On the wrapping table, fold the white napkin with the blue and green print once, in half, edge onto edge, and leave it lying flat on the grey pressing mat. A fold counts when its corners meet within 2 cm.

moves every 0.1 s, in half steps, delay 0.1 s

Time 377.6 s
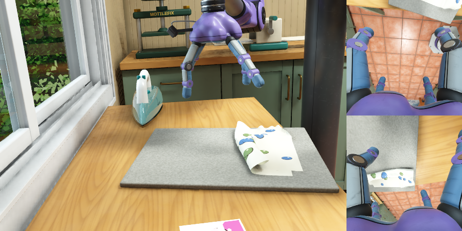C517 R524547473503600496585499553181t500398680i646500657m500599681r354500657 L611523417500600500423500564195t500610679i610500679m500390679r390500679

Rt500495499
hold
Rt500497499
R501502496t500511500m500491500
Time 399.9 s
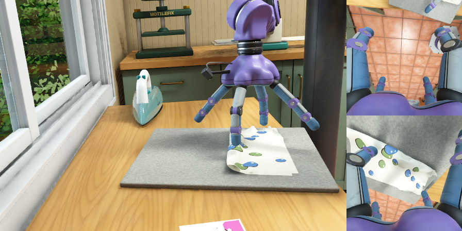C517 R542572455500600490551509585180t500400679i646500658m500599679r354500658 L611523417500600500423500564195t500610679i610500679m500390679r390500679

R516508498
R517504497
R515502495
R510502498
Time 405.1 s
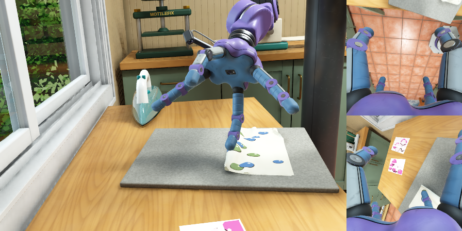C517 R515547413461560430539579547180t500400679i646500658m500599679r354500658 L611523417500600500423500564195t500610679i610500679m500390679r390500679

R477454553520500488500
R474450558522500485500
R472454567525500485500
R470458571525500485500
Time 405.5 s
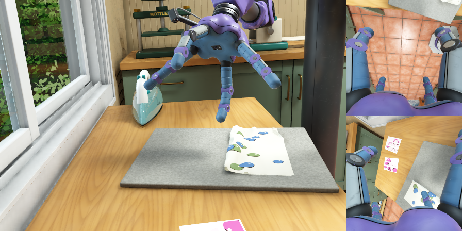C517 R510538426466572440545568557180t500400679i646500658m500599679r354500658 L611523417500600500423500564195t500610679i610500679m500390679r390500679

R470464574525500485500
R470472577527500484500
R469478578527500484500
R473484571524500487500
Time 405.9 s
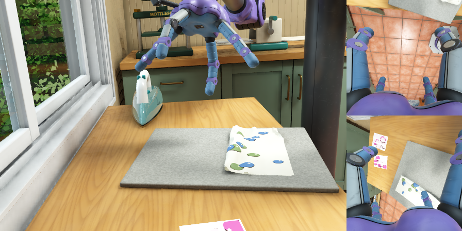C517 R504531442475585453551553568180t500400679i646500658m500599679r354500658 L611523417500600500423500564195t500610679i610500679m500390679r390500679

R479488560521500490500
R483492547517500491500
R485494536513500493500
R492498520
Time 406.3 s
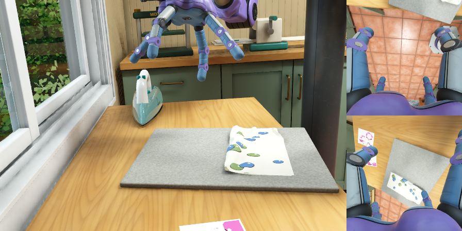C517 R500529454481591464554540574180t500400679i646500658m500599679r354500658 L611523417500600500423500564195t500610679i610500679m500390679r390500679

hold
hold
hold
hold
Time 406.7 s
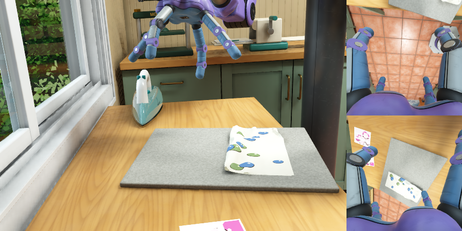C517 R499529456482592466555538574180t500400679i646500658m500599679r354500658 L611523417500600500423500564195t500610679i610500679m500390679r390500679

hold
hold
hold
hold
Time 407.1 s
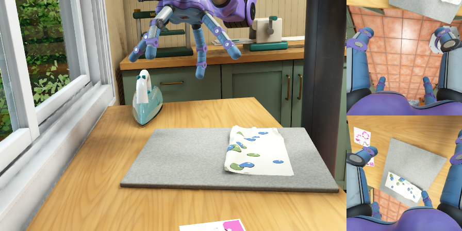C517 R499529456482592466555538575180t500400679i646500658m500599679r354500658 L611523417500600500423500564195t500610679i610500679m500390679r390500679

hold
hold
hold
hold
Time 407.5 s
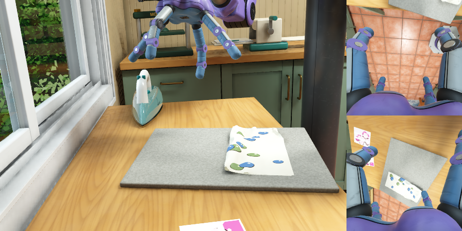C517 R499529456482592466555538575180t500400679i646500658m500599679r354500658 L611523417500600500423500564195t500610679i610500679m500390679r390500679

done
